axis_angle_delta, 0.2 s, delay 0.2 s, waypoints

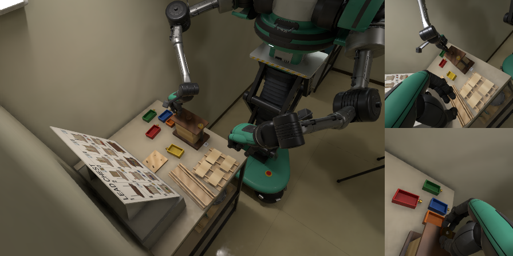R 441 -279 938, 1 0 -100, -16 -99 0, 16, tips 16 31 124, 24 60 125, 6 63 125, -10 40 62, -21 39 56. L 527 135 1109, 9 -1 -100, 21 98 0, 13, tips 15 -33 124, 24 -61 125, 7 -61 125, -10 -40 66, -21 -39 60. Base. Camera 862 297 1672, -41 -48 -78, -67 74 -9

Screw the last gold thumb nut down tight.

right position: -0.1 -0.1 0.0; rotation: 0.00 -0.01 -1.00 11.3; gripper: 0.1; thumb: 0.2 2.6 -1.0; index: -0.3 -1.4 -0.5; middle: 0.0 -1.4 -0.6; ring: 0.0 0.0 -0.4; little: 0.0 0.0 -0.3
left position: 0.0 0.1 0.0; rotation: -0.15 0.58 0.80 0.9; gripper: 1.4; thumb: 0.0 0.0 0.0; index: 0.1 -0.1 0.0; middle: 0.0 0.0 0.0; ring: 0.0 0.0 0.0; little: 0.0 0.0 0.0
base: 0.0 0.0 0.0
